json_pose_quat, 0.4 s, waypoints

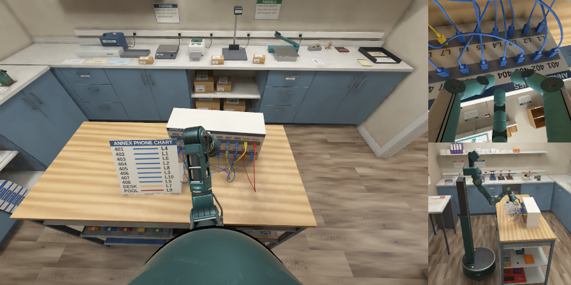R 606 41 225, 71 15 -69, 37 76 54, 23, tips 0 -16 152, 24 14 152, -14 8 153. Base. Head 0 50. Camera 107 0 825, 64 0 -77, 0 -100 0
{"arm": {"position": [0.606, 0.041, 0.225], "rotation": [0.341, 0.286, 0.874, 0.196], "gripper": 0.023, "thumb": [0.000, -0.016, 0.152], "index": [0.024, 0.014, 0.152], "middle": [-0.014, 0.008, 0.153]}, "base": [0.000, 0.000, 0.000], "head": [-0.001, 0.872]}

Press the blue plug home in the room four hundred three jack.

{"arm": {"position": [0.652, 0.103, 0.196], "rotation": [0.315, 0.269, 0.885, 0.214], "gripper": 0.024, "thumb": [0.000, -0.017, 0.152]}}
